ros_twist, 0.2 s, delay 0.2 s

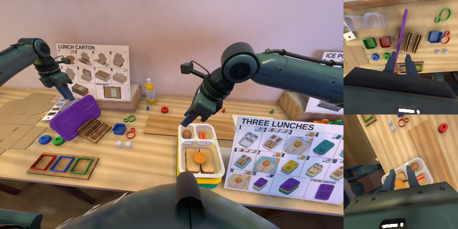R 395 -12 282, 10 41 -91, 97 -23 0, 31. L 536 525 220, -1 1 -100, -31 -95 0, 25. Base. Head 6 45. Camera 110 8 576, 71 7 -70, 10 -100 0

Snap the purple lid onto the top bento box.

right_twist: {linear: {x: -0.003, y: 0.005, z: 0.002}, angular: {x: 0.00, y: 0.00, z: 0.00}}
right_gripper: {position: 0.031}
left_twist: {linear: {x: -0.006, y: 0.011, z: -0.027}, angular: {x: 0.00, y: 0.00, z: 0.00}}
left_gripper: {position: 0.025}
cmd_vel: {linear: {x: 0.000, y: 0.000}, angular: {z: 0.00}}
head: {pan: 0.00, tilt: 0.00}
